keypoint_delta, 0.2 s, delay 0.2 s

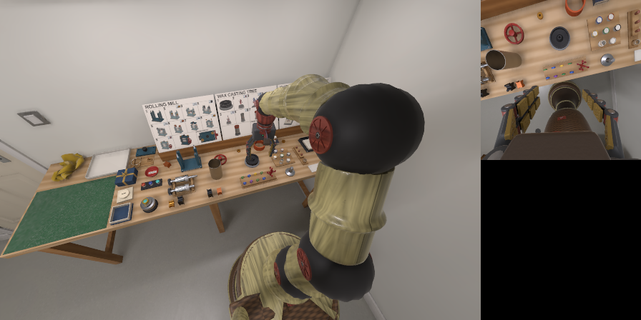R 97 606 514, -1 100 -1, 100 1 8, 95. Camera 890, 0 79 62, 100 0 0

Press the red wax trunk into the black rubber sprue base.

R576561533538502526466500480
